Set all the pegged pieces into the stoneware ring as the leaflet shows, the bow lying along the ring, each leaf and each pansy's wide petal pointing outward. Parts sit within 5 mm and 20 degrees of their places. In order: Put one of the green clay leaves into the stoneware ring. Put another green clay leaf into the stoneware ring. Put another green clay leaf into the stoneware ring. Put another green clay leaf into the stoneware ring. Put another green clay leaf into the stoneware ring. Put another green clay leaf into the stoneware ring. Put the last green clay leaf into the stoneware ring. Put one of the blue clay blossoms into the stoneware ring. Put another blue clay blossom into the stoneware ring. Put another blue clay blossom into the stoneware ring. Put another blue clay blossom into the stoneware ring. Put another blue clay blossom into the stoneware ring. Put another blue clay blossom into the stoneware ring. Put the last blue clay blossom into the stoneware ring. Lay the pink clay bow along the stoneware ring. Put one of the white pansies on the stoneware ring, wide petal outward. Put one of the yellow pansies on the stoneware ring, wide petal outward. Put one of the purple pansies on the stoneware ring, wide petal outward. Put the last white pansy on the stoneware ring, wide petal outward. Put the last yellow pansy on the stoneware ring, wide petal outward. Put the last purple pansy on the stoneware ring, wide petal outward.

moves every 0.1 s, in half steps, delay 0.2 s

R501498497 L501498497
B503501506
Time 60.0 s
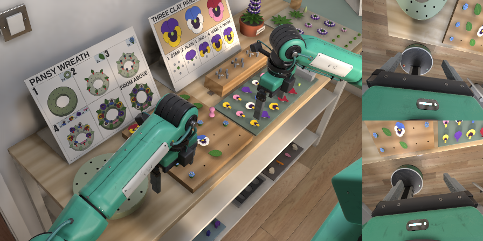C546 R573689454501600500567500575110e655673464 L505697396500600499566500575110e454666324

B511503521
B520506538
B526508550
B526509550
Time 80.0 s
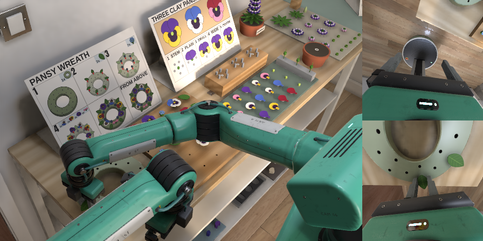C546 R446744403500600500585500447025e530693442 L503696357500600499552501585110e438656295

hold
hold
R503500501500500500515
R502500499500500500512
hold
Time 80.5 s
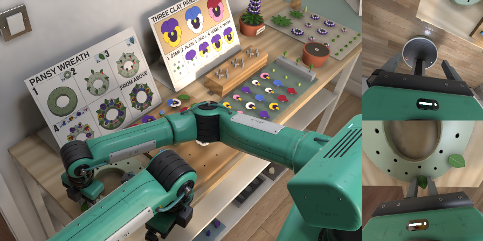C546 R446745403500600500585500447025e530693442 L503696357500600499552501585110e438656295

R502498499
R503492501
R503474501
R505460504500502500500
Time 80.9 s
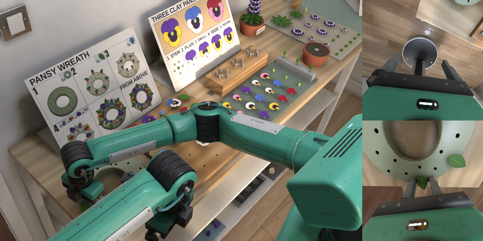C546 R446745403500600500585500447037e530693442 L503696357500600499552501585110e438657295

R514458512500506500500
R529468525500512500503
R548480544500520500500
R562488560500528500500
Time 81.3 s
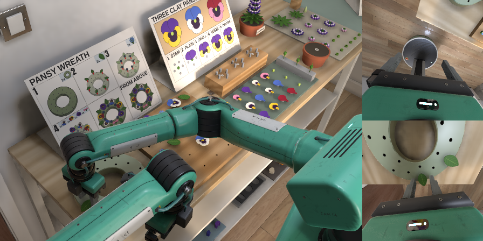C546 R447738405500600500583500445037e531691443 L503696357500600499552500585110e438656295

R575496574500532500500
R583498583499536498500
R584498585499538498500e589514554
R586498583500538500500
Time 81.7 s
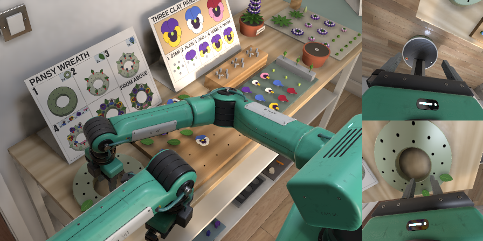C546 R461737418499600500570501429040e543691454 L503696357500600499552501585110e438657295

R584500580500538500500
R582498581499538498500
R583498583499538498500
R585500582500538500500
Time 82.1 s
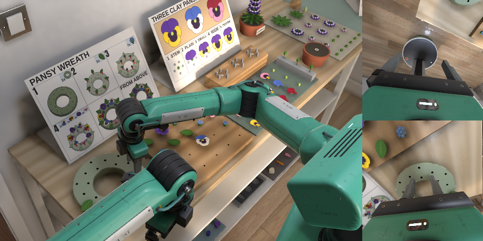C546 R479736436499600500547500412040e563693466 L504696357500600499552501585110e438657294

R585502582502538499500
R580504578501536497500
R569506568499530498500
R557508555500524500500
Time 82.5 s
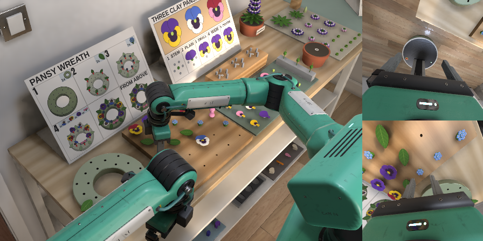C546 R496737454500600500521500402040e584691473 L504696357500600499552501585110e438657294

R540506539500518500500
R524502520500512500500
R510500508
R503500501
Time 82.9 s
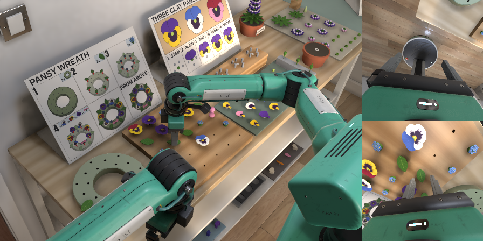C546 R507739465500600500505500400040e598689475 L504696357500600499552501585110e438657294

hold
hold
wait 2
R500496496
R499496494
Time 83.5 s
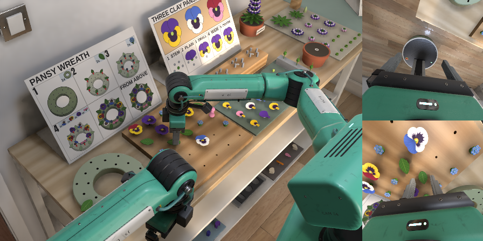C546 R508739465500600500503500400040e600689475 L504696357500600499552501585110e438657294

hold
hold
hold
R502508499
R502520499
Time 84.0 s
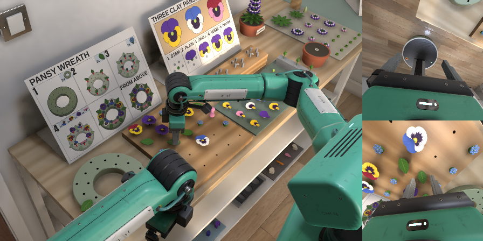C546 R507739465500600500504500400040e599689475 L504696357500600499552501585110e438657294

R502526499
R500526500
R499522498
R501514497502500499460
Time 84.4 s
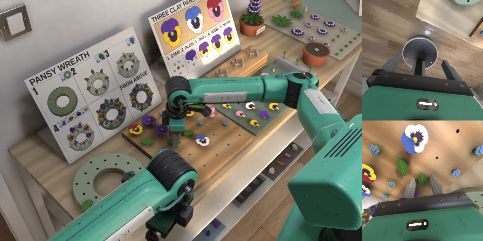C546 R507743465500600500504500400040e600690474 L504696357500600499552501585110e438657294

hold
hold
hold
hold
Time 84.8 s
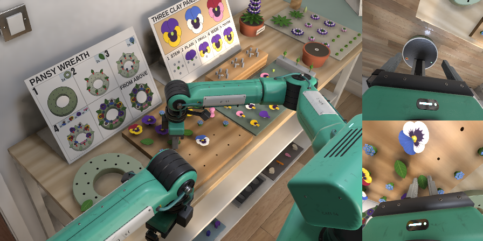C546 R507746465500600500504500400025e599691474 L504696357500600499552501585110e438657294

hold
R501486497
R501472497
R501458497
R498452497
R487452489
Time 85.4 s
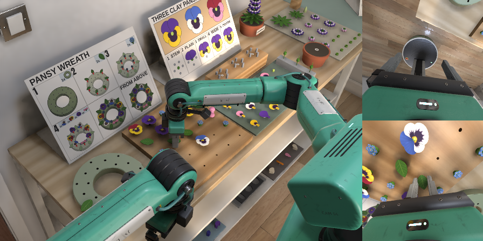C546 R507744465500600500504500400025e599690474 L504696357500600499552501585110e438657294

R469458479
R446470465500498500500
R423482451
R403492440500496500500
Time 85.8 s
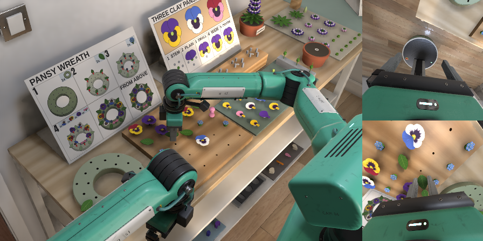C546 R504734463500600500504500400025e595688475 L504696357500600499552501585110e438657294

R392496435
R387496430501496502500
R385496430501496502500
R386498431501496502500
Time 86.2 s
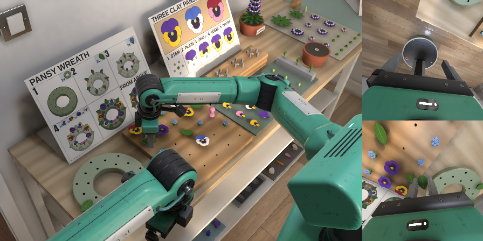C546 R485733452501600500506500400025e574691470 L503696357500600499552501585110e438657294

R385496430501496502500
R387496430501496502500
R387498430501496502500
R397502439
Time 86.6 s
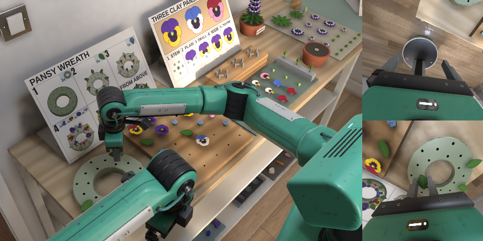C546 R461732438501600500509500400025e550690459 L503696357500600499552501585110e438657295

R416508450501498502500
R440516464
R463526478
R482528490
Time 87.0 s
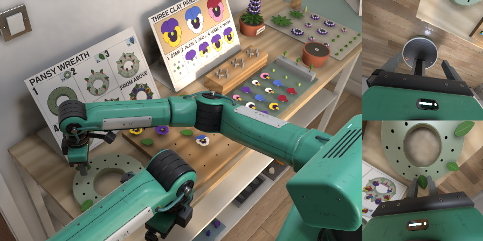C546 R439733425501600500511500401025e529687443 L503696357500600499552501585110e438657295

R493524497499498503500
R499512498
hold
hold
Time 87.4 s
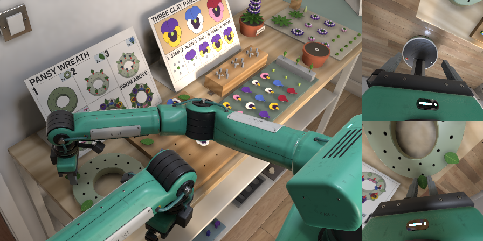C546 R433739422500600500511500401025e525688438 L503696357500600499552501585110e438657295

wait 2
R504498500
R505498501
hold
R503498501
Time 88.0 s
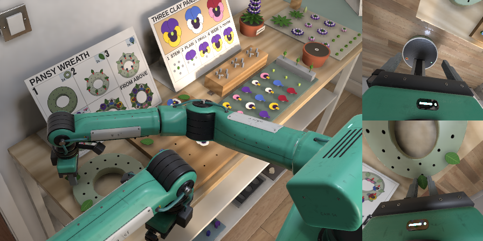C546 R433739422500600500512500401025e525688438 L503696357500600499552501585110e438657295

hold
hold
R502500499
R502504499
R501506497
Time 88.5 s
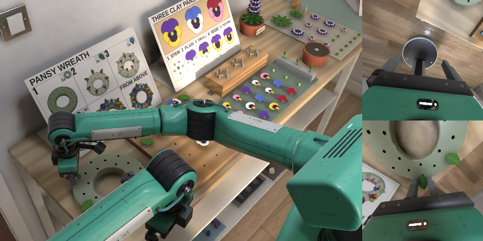C546 R434739422500600500512500401025e525688438 L503696357500600499552501585110e438657295

R502508499
R502508499
R502510499
R502510499
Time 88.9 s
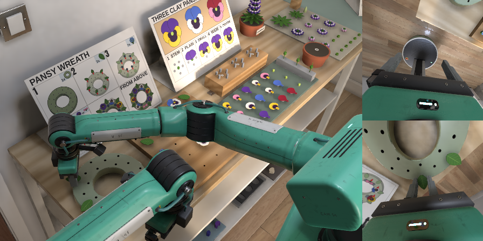C546 R433741422500600500512500401025e525689438 L503696357500600499552501585110e438657295

R502510499
R502508499
R502508499
R503510501
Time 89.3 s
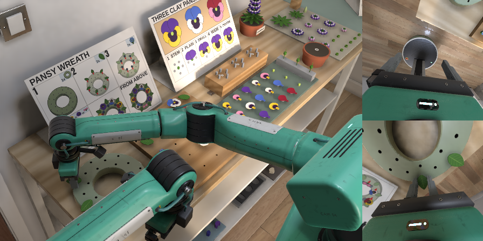C546 R433744422500600500512500401025e525690437 L503696357500600499552501585110e438657295

hold
R503502498
hold
hold
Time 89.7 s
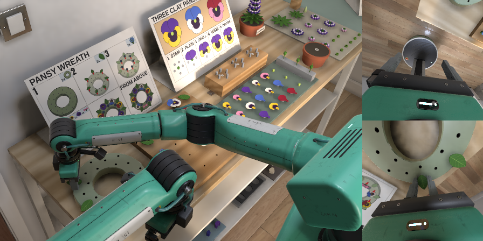C546 R433745422500600500512500401025e525691437 L503696357500600499552501585110e438657295

R503500501500500500514
R503500501500500500512
hold
hold
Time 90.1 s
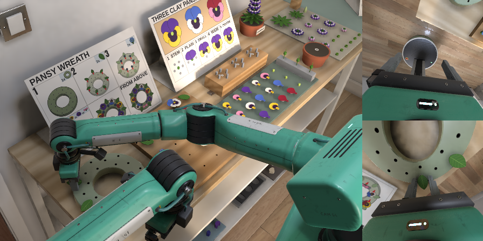C546 R433746422500600500512500401039e525691437 L503696357500600499552501585110e438657295

R502498499
R502484499
R503466498
R511456507
R525460518500502500503
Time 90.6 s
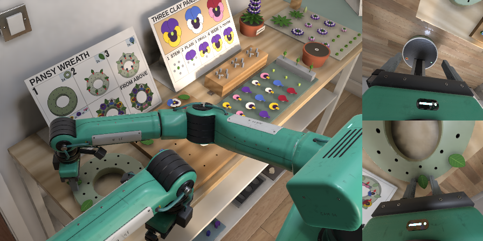C546 R433744422500600500512500401037e525691437 L503696357500600499552501585110e438657295

R545472536500504500500
R563484550500504500500
R580494566499504498500
R592496575499506498500
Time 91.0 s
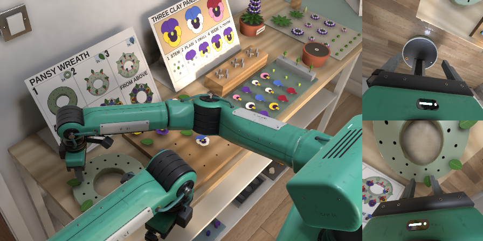C546 R440737427499600500510500401040e530688443 L503696357500600499552500585110e438657295

R600498580500506500500e592518563
R600500580500506500500e596514558
R600500580499506498500
R598502581499506498500
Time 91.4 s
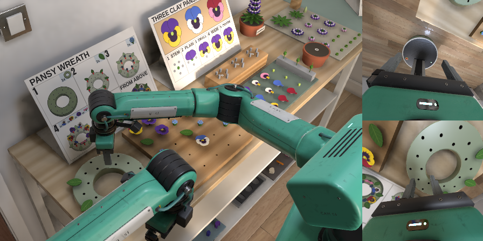C546 R459737443499600500506500400040e548691458 L504696357500600499552501585110e438657295

R589504572500506500500
R577508561
R557508543499502498500
R537508527499502498500
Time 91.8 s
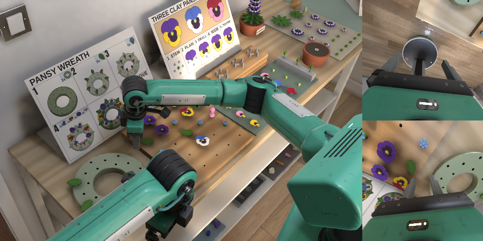C546 R478738459499600500502500400040e568691468 L504696357500600499552501585110e438657294

R517504513
hold
R502496499
hold
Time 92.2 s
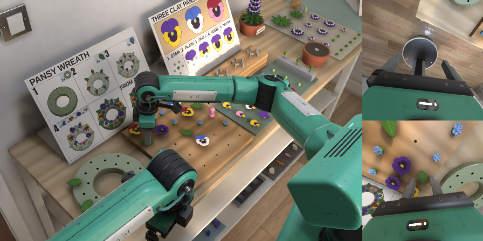C546 R485739465500600500501500400040e577691471 L504696357500600499552501585110e438657294

hold
hold
R500498496
hold
R500498496
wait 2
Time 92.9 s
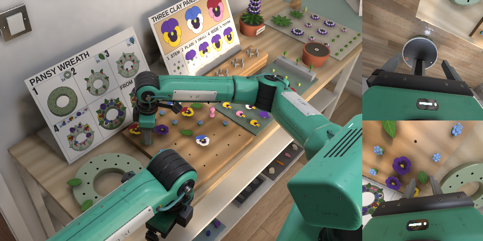C546 R485739465500600500501500400040e577691471 L504696357500600499552501585110e438657295

R501508497500498500500
R501518497500496500500
R502526499
R500526500
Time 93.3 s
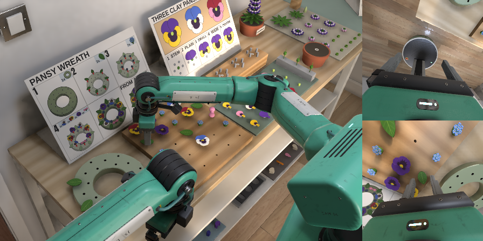C546 R485741465500600500502500400040e577691471 L504696357500600499552501585110e438657295

R501520497
R501512497503498501460
R501504497
R501500497500500500500
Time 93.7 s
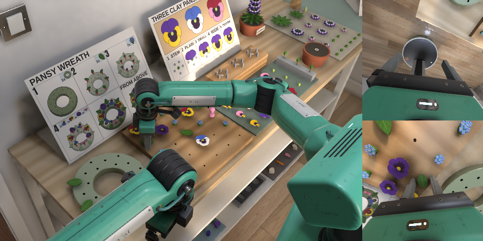C546 R485746465500600500503500400038e577693471 L504696357500600499552501585110e438657295

hold
hold
hold
R501488497
R503476498
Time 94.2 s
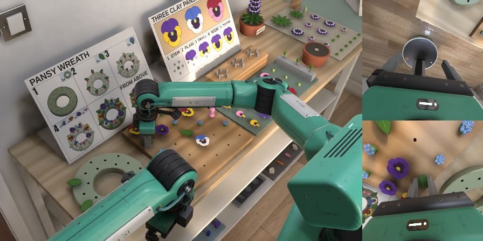C546 R485746465500600500503500400025e577693470 L504696357500600499552501585110e438657295

R503458498
R500450496
R488452491500506500500
R473458483500514500500
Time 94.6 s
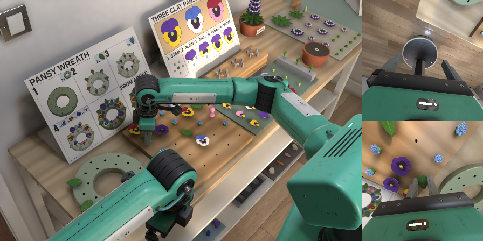C546 R485740465500600500503500400025e578692471 L504696357500600499552501585110e438657295

R451470474500526500500
R430480463500538500500
R412490455502546499500
R403496449502552499500
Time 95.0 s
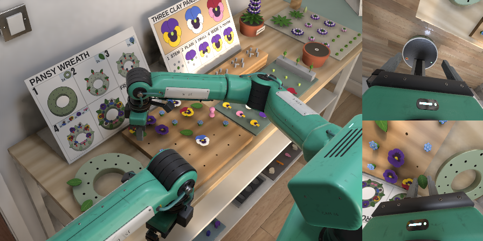C546 R478733461500600500489500401025e571689470 L504696357500600499552501585110e438657295

R399498446501554502500
R401498448501554502500
R411500454501548502500
R424506460501540502500
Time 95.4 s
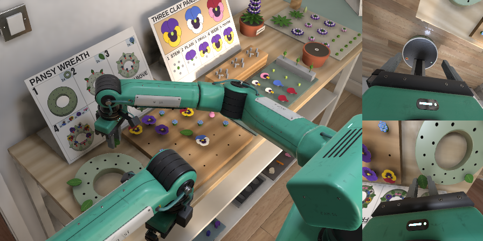C546 R457733451501600500454500411025e551689461 L503696357500600499552501585110e438657295

R446518472501530502500
R465524481501520502500
R483526492501510502500
R495522496
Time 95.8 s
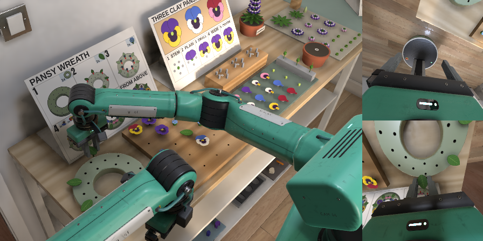C546 R442736444501600500432500427025e536689449 L503696357500600499552501585110e438657295

R499512498500502500500
R502504499
hold
hold
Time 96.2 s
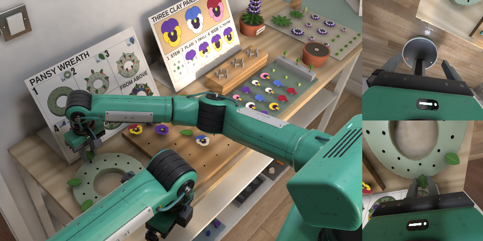C546 R441740443500600500429500429025e533690447 L504696357500600499552501585110e438657295

hold
hold
hold
R504498500
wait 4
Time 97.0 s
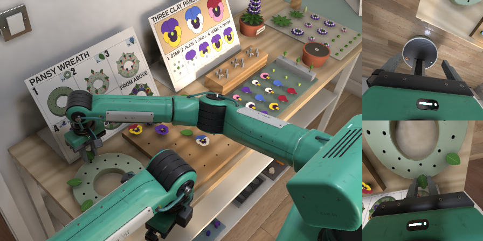C546 R441740443500600500429500429025e534690447 L503696357500600499552501585110e438657295

R499500498
R499504498
R501506497
R502508499
R502510499
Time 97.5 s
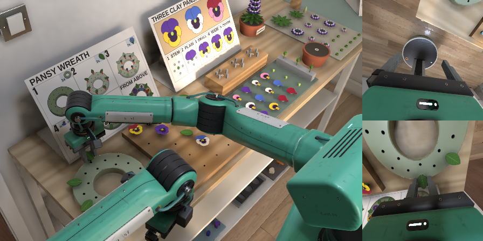C546 R441741443500600500429500429025e533690447 L503696357500600499552501585110e438657295

R502510499
R502510499
R502508499
R502510499
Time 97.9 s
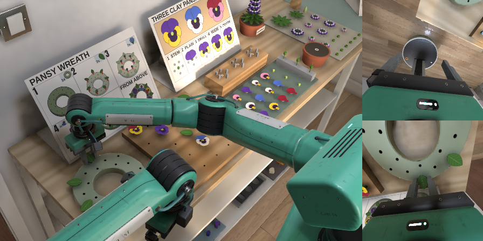C546 R441743443500600500429500429025e533691446 L503696357500600499552501585110e438657295

R502510499
hold
hold
R503500498500500500514
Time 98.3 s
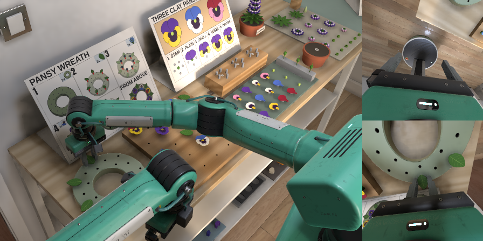C546 R441745443500600500429500429025e534692446 L504696357500600499552501585110e438657295

R503500498500500500512
R502500499
R502498499
R502490499
R502474499
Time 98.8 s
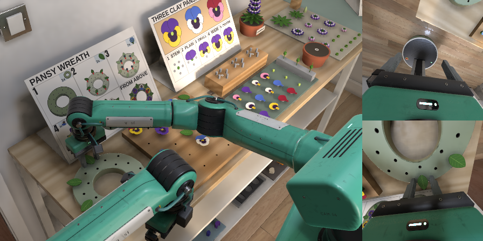C546 R441746443500600500429501429037e534693446 L503696357500600499552501585110e438657295

R507460500500498500500
R520458506501494502500
R543466516501488502503
R569480528500480500500
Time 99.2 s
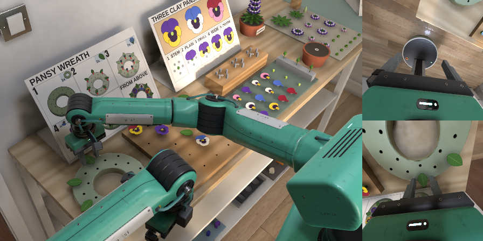C546 R441741443500600500430500429037e534691447 L503696357500600499552501585110e438657295

R591490538499474498500e579516553
R608496547499468498500
R619498549500464500500
R625498551500462500500
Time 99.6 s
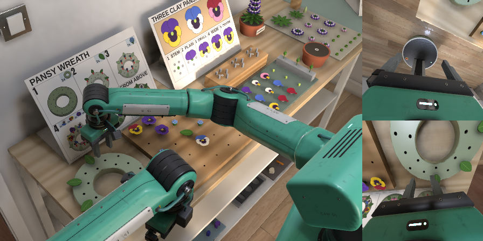C546 R454737449500600501440501420040e546692457 L503696357500600499552501585110e438657295

R623500552499462498500
R621500553499462498500
R622500550499462498500
R625500551499462498500
